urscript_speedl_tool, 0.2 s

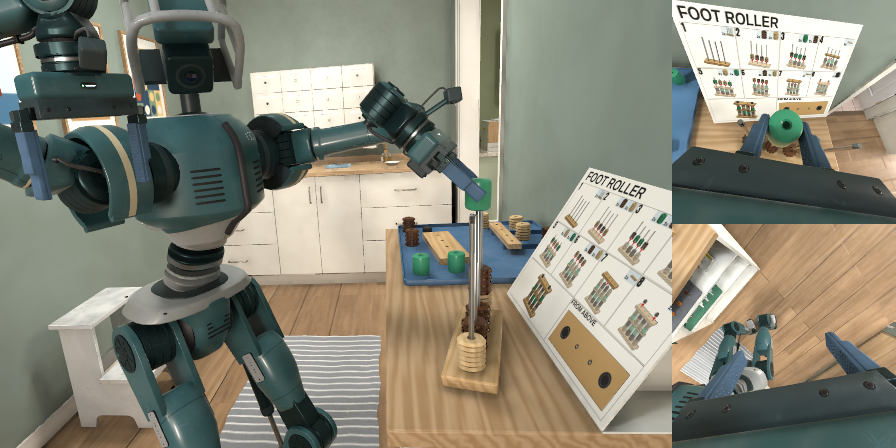R -292 62 535, 0 100 0, -58 0 -82, 110. L 220 140 716, 68 68 -27, -36 0 -93, 41. Base. Camera 408, -2 25 97, 100 7 0

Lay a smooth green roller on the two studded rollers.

speedl(in_tool([0.000, 0.000, 0.000, 0.00, 0.00, 0.00]), a=5) # right
rq_move(0) # right
speedl(in_tool([-0.018, -0.002, 0.018, 0.00, 0.00, 0.00]), a=5) # left
rq_move(184) # left
set_base([0.000, 0.000, 0.00])
